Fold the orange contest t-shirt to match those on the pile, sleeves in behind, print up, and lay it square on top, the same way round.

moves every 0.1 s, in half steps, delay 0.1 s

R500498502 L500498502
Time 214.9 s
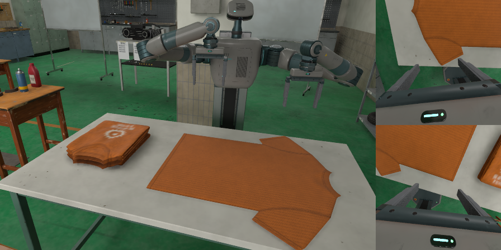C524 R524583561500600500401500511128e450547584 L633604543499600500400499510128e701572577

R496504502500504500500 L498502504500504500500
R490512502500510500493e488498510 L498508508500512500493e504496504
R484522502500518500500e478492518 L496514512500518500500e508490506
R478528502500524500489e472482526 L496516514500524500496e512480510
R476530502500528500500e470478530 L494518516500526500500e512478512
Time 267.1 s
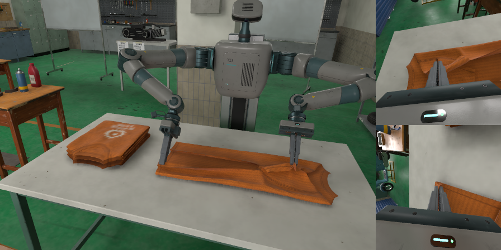C524 R475647480481576438522564573004e428558571 L604637467479567429404500528003e698566516

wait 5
L500498500
hold
hold
hold
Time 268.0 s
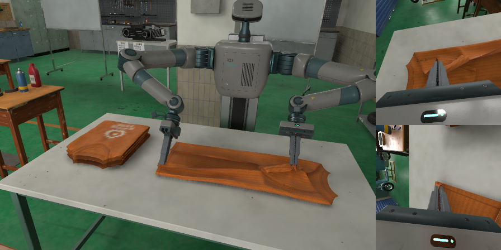C524 R475647480481576438522565573004e428558571 L604638467479567429404500528003e699567516

R501498504 L501506508
R501500504 L502512514502500500500
R501500506 L505518519504500499500e498500498
R501500506 L508520523506500499500
R501500506 L509522527508500497500
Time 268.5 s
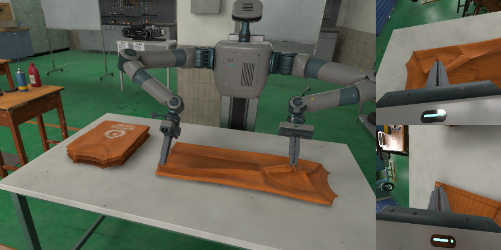C524 R475648480481576438522565573004e428558571 L605640469479568429404499528003e699567516

R501502508 L507524531510500496500
R501500508 L508524533510500496500
R501500508 L510522533510500496500
R501500508 L510518533510500496500
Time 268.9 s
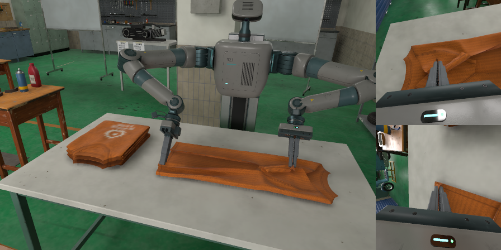C524 R475648481481576438522565573004e428558571 L606644474480572433404500528003e699568517

R501500508 L510512533510500496500
R501500508 L509510531512500498500
L507508529512500498500
R503500506 L506506523510500498500
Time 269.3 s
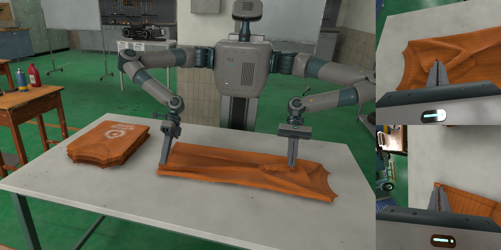C524 R475648482482576438522565573004e428559572 L608647479482576437404500528003e700568518

L504504522508500497500
hold
R501498504
hold
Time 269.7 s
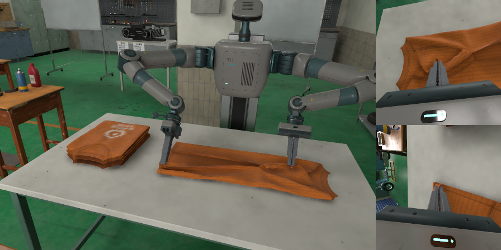C524 R476648483482576438522565573004e428559572 L608648482483578441404500528003e700568517

hold
hold
R498496500 L499484492
R498496498500500500500 L495468481498500500500e495478495
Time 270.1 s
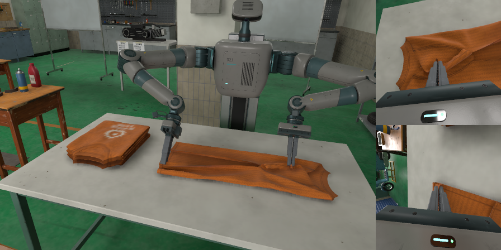C524 R476648483482576438522565573004e428559572 L608647482483579441404500528003e700568517

R497494496502500500500 L491454469e495466493
L487446462496500501500
R497492496502500500500 L486440454496500501500
R497494496502500500500 L485438448494500501500
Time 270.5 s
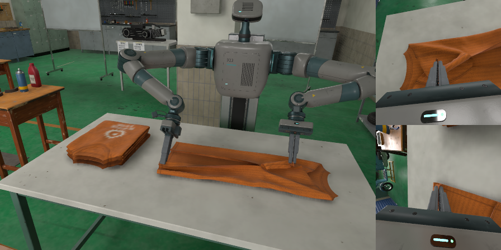C524 R475648482482577439522564574004e428558571 L606639475482578439404500528003e699562517

R497494496504500499500 L482438442494500501500
R497494496 L480438441494500503500
R497494494504500499500 L479438437494500503500e482468489
R497494494504500497500 L481440434492500501500e480466487
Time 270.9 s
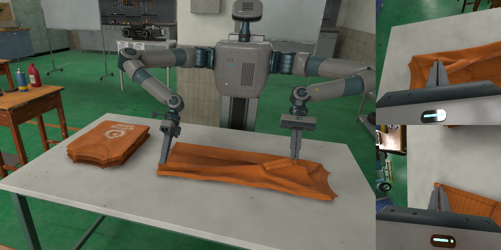C524 R475647481482579441522562575004e428557571 L603630465481576437404499528003e697557515

R497494494504500497500 L481444434494500501500
R497492494504500497500 L482450434
R497492494504500499500 L482456434
R497492492504500499500 L481460434
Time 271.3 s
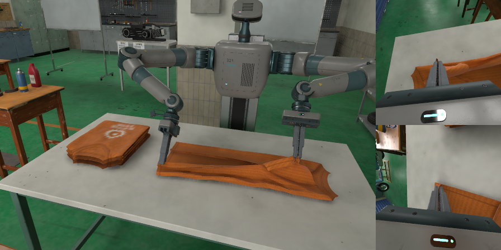C524 R474646480483580443523560577004e429555571 L600621454481574436404500528003e694552513

R497492492 L481464438
R495494495504500499500 L482468442e471478483
R497494496 L483472450
R497494496 L486476456
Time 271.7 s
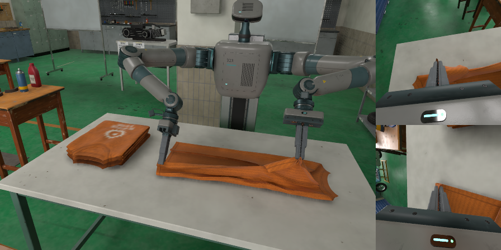C524 R474646478483582445523558578004e429554570 L597616443481574436404500528003e689549511

R497494496502500500500 L487482462
L491484469
R500496500 L496494487
R503500504 L501502508498500500500
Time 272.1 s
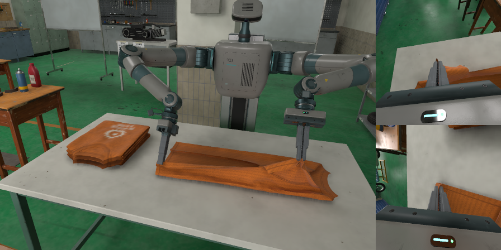C524 R473645478484582446523557579004e430553569 L595614438481574436404500528003e687548509

R503500506 L506510525496500501500
R503500508498500500500 L510514533
R501500508 L512518536496500501500
R501500508496500501500 L511522541
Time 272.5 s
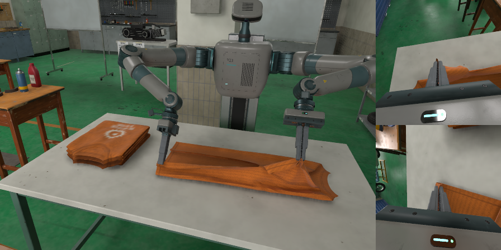C524 R474645478484582445523557579004e430554570 L597616442481573434404500528003e689550510

R501502508 L512526545496500501500
R501502508496500501500 L512528545e516520507
R501502508496500501500 L514532548496500503500e516520509
R501502508496500501500 L514534548
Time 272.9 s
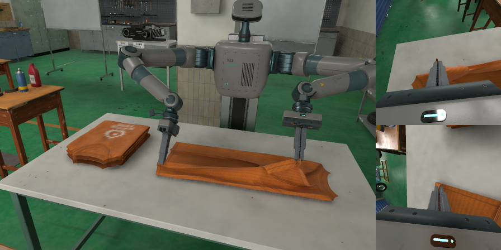C524 R474646479483581444523559578004e429555570 L599621449480571433404500528003e692553512

R502502510496500501500 L515538550496500501500
R502502510494500501500 L515544550498500500500
R502502510 L515548552498500500500
R501504508494500503500 L515548550
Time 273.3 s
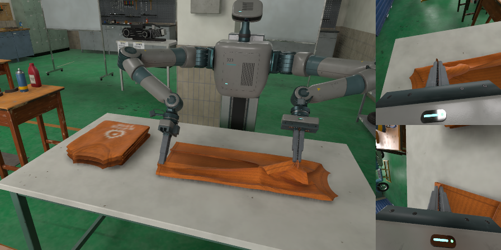C524 R474647481483580442522561576004e428556571 L601628457480570432404500528003e695558514

R503504508 L514548546498500500500
R504502510 L513546542
R503500508496502501500 L511546539e505528503
R501500508e500502500 L510542535e500522502
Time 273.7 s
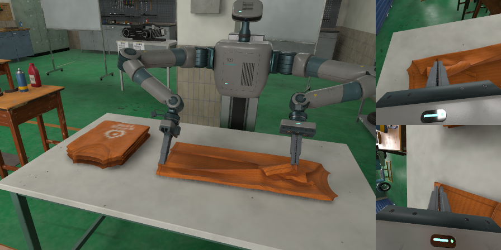C524 R475648482482578441522562575004e428557572 L603636464480570431404500528003e698564515

R501502506496500501500 L507538531
R501502508496500501500 L506532525502500500500
L506530521504500499500
R501500508496500501500 L505526519504500499500
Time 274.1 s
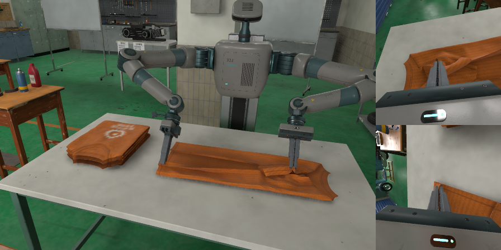C524 R475648483482577439522564574004e428558572 L605643468480570432404500528003e698567516

R499500506 L505522515504500499500
R499500506 L504518513
hold
R501498504 L501504506
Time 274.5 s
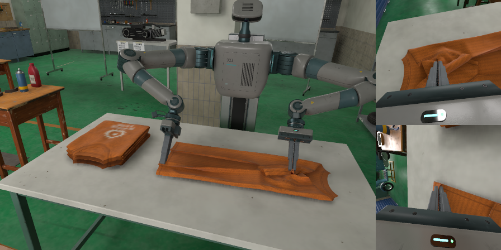C524 R475648483482577438522564573004e427559572 L605646471480572433404499528003e698569516

hold
hold
R500498502498500500500
hold
hold
